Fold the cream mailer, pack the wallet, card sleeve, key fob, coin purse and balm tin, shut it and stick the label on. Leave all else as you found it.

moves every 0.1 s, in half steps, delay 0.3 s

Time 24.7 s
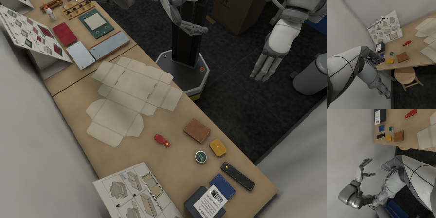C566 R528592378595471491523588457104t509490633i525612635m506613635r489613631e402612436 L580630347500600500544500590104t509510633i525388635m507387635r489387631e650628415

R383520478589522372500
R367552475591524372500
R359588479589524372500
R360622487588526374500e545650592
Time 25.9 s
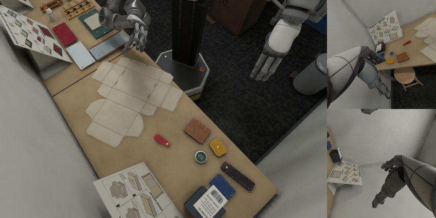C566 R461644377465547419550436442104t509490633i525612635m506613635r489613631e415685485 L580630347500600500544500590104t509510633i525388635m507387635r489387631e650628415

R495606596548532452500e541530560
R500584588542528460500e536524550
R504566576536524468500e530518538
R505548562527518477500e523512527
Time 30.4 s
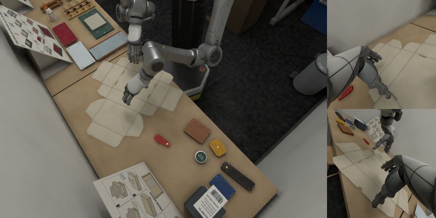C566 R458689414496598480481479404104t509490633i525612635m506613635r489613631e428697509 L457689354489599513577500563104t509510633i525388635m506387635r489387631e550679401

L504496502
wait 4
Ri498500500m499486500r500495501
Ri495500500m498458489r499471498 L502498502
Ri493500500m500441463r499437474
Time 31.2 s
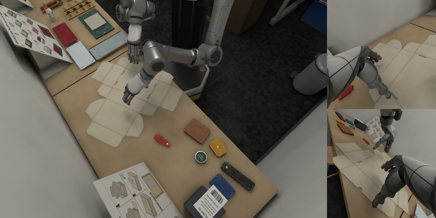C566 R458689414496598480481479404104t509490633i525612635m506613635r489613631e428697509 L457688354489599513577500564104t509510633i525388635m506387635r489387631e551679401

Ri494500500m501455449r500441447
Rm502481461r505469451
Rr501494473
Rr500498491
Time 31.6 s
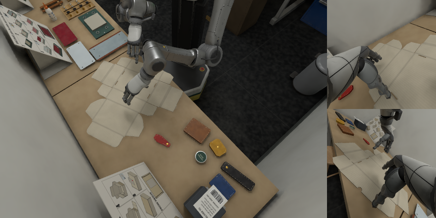C566 R458689414496598480481479404075t509490633i518612635m506551598r488549602e428697509 L457688354489599513577500563104t509510633i525388635m506387635r489387631e551679401

Rm500500499r500500494
Rr500501496
hold
hold
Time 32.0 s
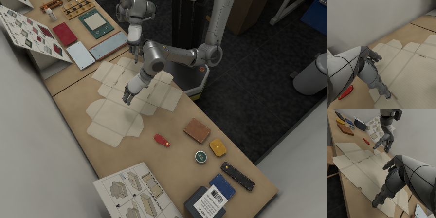C566 R458689414496598480481479404073t509490633i516612634m506547581r489542574e428697509 L457688354489599513577500564104t509510633i525388635m506387635r489387631e551679401

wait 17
Re520506505
Re560520511
Re593528513
R502498502500500500500e608526509
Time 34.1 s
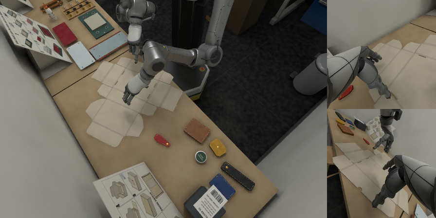C566 R458689414496598480481479404073t509490633i516612634m506547581r489543571e430697510 L457688354489599513577500564104t509510633i525388635m506387635r489387631e551679401

Re612520506
Re612514502
Re600506499
hold
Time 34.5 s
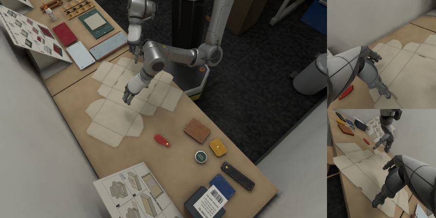C566 R458689414497598480482480404073t509490633i516612634m506547581r489543571e444702512 L457688354489599513577500563104t509510633i525388635m506387635r489387631e551679401

hold
R500500502
hold
hold
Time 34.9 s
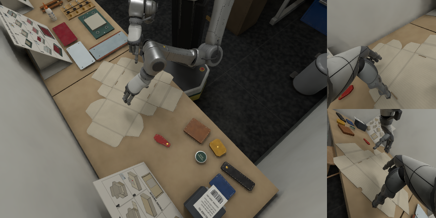C566 R458689414496598480481479404073t509490633i516612634m506547581r489543571e463703513 L458688354489599513577500563104t509510633i525388635m506387635r489387631e551679401

hold
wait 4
R506512496t501503501i500495501e486502503 L500532504
R510526491t501506501i500491501e465502510 L498566504
R511534489t502509501i500489501e451500514 L498588506
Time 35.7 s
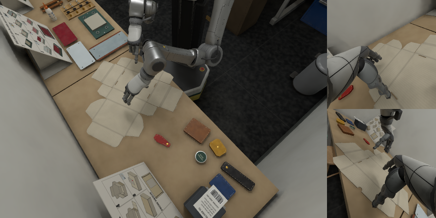C566 R458689414496598480481479404073t509490633i516612634m506547581r489543571e463703513 L457688354489599513577500563104t509510633i525388635m506387635r489387631e551679401

R509534488t502510500i500490500e449496511 L498582506
R511532487t502509500i500490498e450496507 L500564506e515512513
R513532487t502509498i500490494e450494503 L502544504e516506503
R513532487t502509495i500490492e450494501 L502532500500500502500
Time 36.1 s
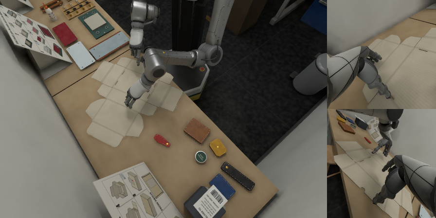C566 R460695412496598480481480404057t510500634i517599635m506547581r489543571e455703515 L457704355489599513577500563104t509510633i525388635m506387635r489387631e553683406

R513532489t503510492i500491491e456492500 L504528500
R511532489t503509490i500496495e474496501 L515526487
R509534486t501503495i500497497 L528522469
R509530486t501502497 L536522456m497499502
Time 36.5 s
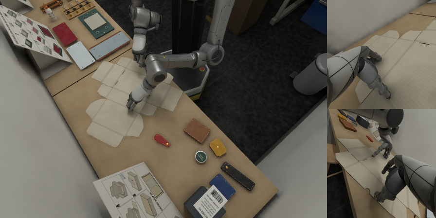C566 R462701409496598480481479404039t512511631i517586628m506547581r489543571e447702515 L457709355488598512577502563104t509510633i525388635m507388634r489387631e555684407

R509520488 L540520454
R506510496t501503499 L532520470m496500502
R502502498t499501502i500497499m500500499
Rt500500499i499500500 Lm495501502
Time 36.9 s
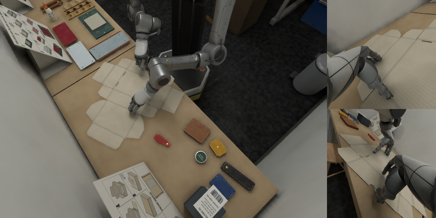C566 R464708407496598480481479404031t514518623i517582623m506547581r489543571e445702516 L461710349487598512578503563104t509511633i525388635m511387634r489386631e558683405

Rt500501500i500499500 Lt500499500m494502502
Rt500504499i500496500m500500498r500500498
Rt500501499i500501500m500500501r500500499 Lm493502502
R502500498m500500501r500500501 Lt500498501m493503502
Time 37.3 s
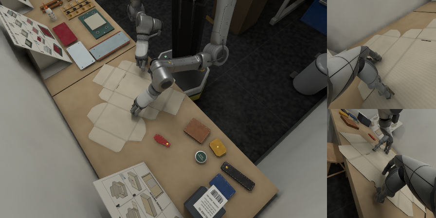C566 R464708407496598480481479404028t514519622i517580623m506547580r489543571e445702516 L463710347487598512578503563104t509511633i525388635m511386635r489386631e560682404

R502500496t500499500r500500501 L508522496m492503502
hold
Lm491503502
R502500498 Lm491504501
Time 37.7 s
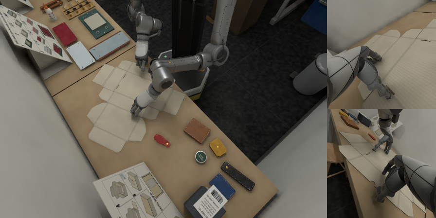C566 R464708407496598480481479404028t515520622i517581623m506547580r489543571e445702516 L463710347487598512578503562104t509511633i525388635m510386635r489387631e560682404

Lt500497501m490504501
R496504500
R480518507500498500500 Lm490504502
R470526508 Lm491505502
R476518503
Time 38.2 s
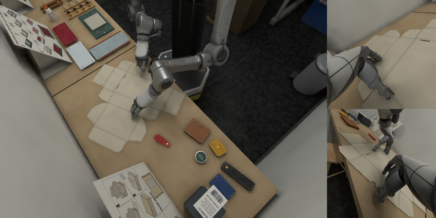C566 R464709406496598480481479404028t515520622i517581623m506547580r489543571e445702516 L463710347486598512578504562104t509511633i525388635m508386635r489387631e560682403

R488506493 Lm491506502
R495502488
R497502488
Rt500499500 Lm492507502
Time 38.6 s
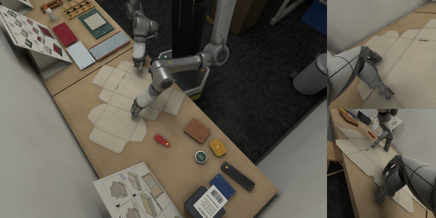C566 R460712407496598480482479404027t515521622i517581623m506547580r489543571e442701519 L463710347486598511579504562104t509511633i525388635m507386635r489387631e560682403

R500498498 Lt500497501
R500490500496500502500t500500501
R500482498490500501500
R500474498488500503500 Lm493507502
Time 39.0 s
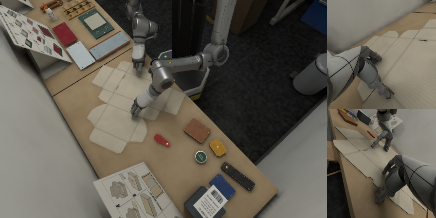C566 R459712406496598480482479404028t515520622i517581623m506547580r489543571e442701517 L463710347486598511579504562104t509511633i525388635m506386635r489387631e560682403

R500470496486500503500
R498468492484500503500 Lm494508503
R497468488480500503500
R493466486480500505500e491498512 Lt501496501
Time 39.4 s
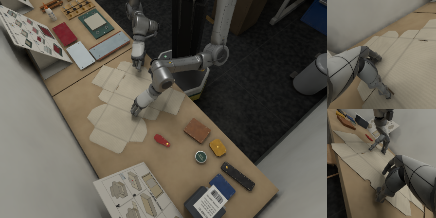C566 R459707405495596472483472406028t515520623i517581623m506547580r489543571e442701519 L463710347486598511579504562104t509511633i525388635m506386635r489387631e560682403

R493466484478500505500
R491468480478500505500 Lm494509502
R487476473482500503500
R482488461488500501500 Lm495509502
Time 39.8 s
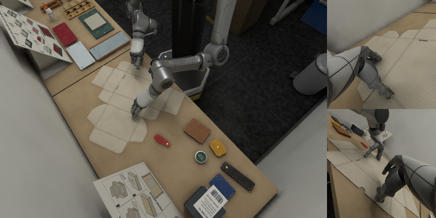C566 R457700402492591459484458411028t515520623i517581623m506547580r489543571e441701521 L463710347486598511578504562104t509511633i525388635m506386636r489387631e560682404

R477500449498498500500
R477504445508492498500
R477504445516486497500 Lt501495501
R481508447522480497500 Lt501494501m495510501
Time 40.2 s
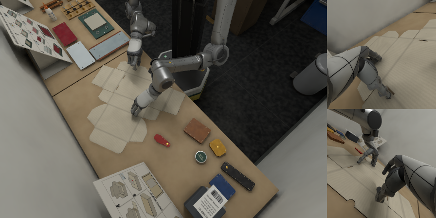C566 R454697395491587451485451414028t515520623i517581623m506547580r489543571e439700517 L463710347486598511578504562104t509511633i525388635m506386635r489387631e560682404

R483514447524476499500 Lt501493502
R484522451524472499500
R488528459524472499500 Lt501491502m495510502
R493528472524470501500
